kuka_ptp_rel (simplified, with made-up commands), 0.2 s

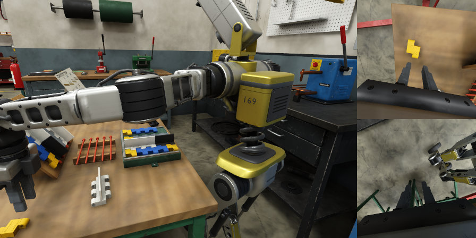R joints 86 64 -73 138 -81 100 9, 291 -215 153, 0 0 -100, -91 41 0, 28. L joints 84 121 -95 76 96 -81 15, 98 703 70, 0 -1 -100, 88 -48 1, 29. Torso joints 406. Base. Camera -410 651 412, 74 -58 -34, -61 -79 2

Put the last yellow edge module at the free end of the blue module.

R: PTP_REL {A1 -0.01, A2 0.08, A3 0.02, A4 0.06, A5 0.01, A6 -0.02, A7 -0.02}
L: PTP_REL {A1 0.88, A2 -0.98, A3 -3.52, A4 -2.18, A5 0.55, A6 2.58, A7 -0.18}
